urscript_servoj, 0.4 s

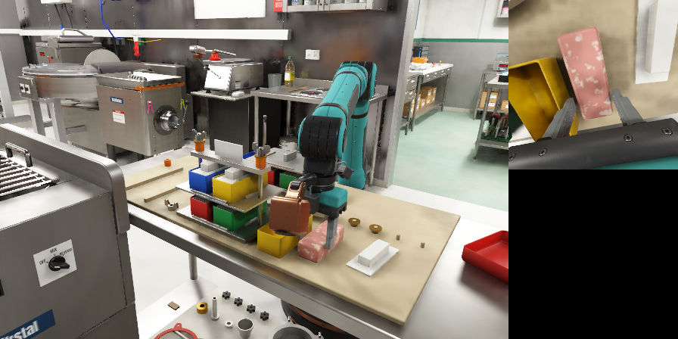R joints 1 20 80 0 80 17, 858 -10 53, 0 0 -100, 30 95 0, 60. Base. Camera 1561 106 465, -88 -32 -34, -35 94 1
servoj([0.0121, 0.3493, 1.3974, -0.0005, 1.3939, 0.2896])
rq_move(117)
set_base([0.000, 0.000, 0.0000])

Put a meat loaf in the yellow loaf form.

servoj([0.0127, 0.3480, 1.4013, 0.0030, 1.3843, 0.2883])
rq_move(209)
